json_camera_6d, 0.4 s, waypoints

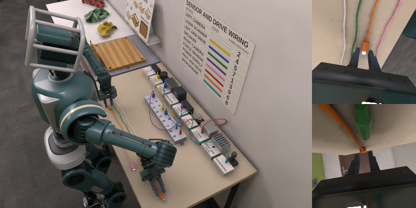R 20 407 1215, 39 90 -19, 89 -31 34, 25. L -295 4 1640, 0 71 70, -89 33 -33, 25. Base. Camera 1167, 0 -72 -70
{"right": {"position": [0.020, 0.407, 1.215], "rotation": [-0.252, 0.298, 0.921, 0.886, -0.312, 0.343], "gripper": 0.025}, "left": {"position": [-0.295, 0.004, 1.640], "rotation": [0.465, 0.622, -0.630, -0.886, 0.326, -0.331], "gripper": 0.025}, "base": [0.000, 0.000, 0.000]}

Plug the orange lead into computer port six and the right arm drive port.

{"right": {"position": [0.023, 0.423, 1.224], "rotation": [-0.252, 0.298, 0.921, 0.885, -0.315, 0.344], "gripper": 0.025}, "left": {"position": [-0.295, 0.015, 1.651], "rotation": [0.470, 0.619, -0.629, -0.883, 0.336, -0.329], "gripper": 0.025}, "base": [0.000, 0.000, 0.000]}
